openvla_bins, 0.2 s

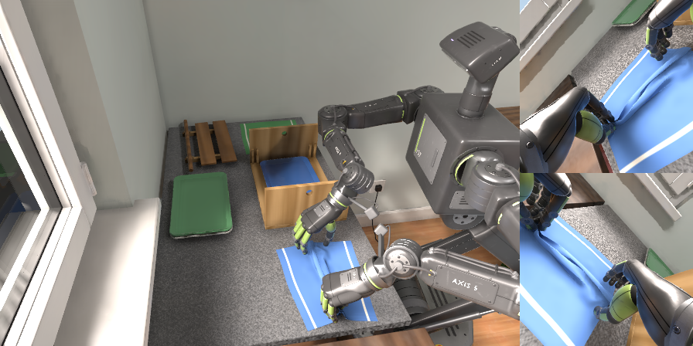R 152 199 985, -2 81 59, -94 20 -29, 52, tips 15 13 124, 21 80 126, 4 80 125, -13 81 121, -28 82 110. L 172 307 832, -3 81 59, 100 7 -5, 0, tips 17 -33 124, 21 -47 124, 5 -43 124, -13 -47 122, -28 -49 110. Base. Camera 763, -1 -81 -59

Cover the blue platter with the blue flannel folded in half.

129 132 131 128 128 128 137 128 128 128 128 128 128 128 128 128 128 128 128 128 128 128 128 128 128 128 128 128 0 128 128 128 128 128 128 128 128 128 128 128 128 128 128 128 128 128 128
